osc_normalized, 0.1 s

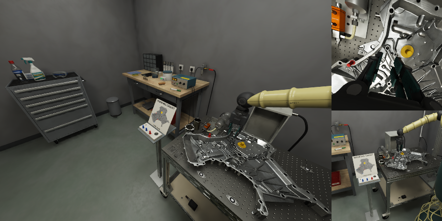R 706 -371 128, 0 0 -100, -66 -75 0, 32. Base. Camera 140 8 616, 85 8 -52, 9 -100 0

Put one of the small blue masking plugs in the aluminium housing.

[0.013, 0.154, -0.001, 0.000, 0.000, 0.000, 0.45, 0.000, 0.000, 0.000]
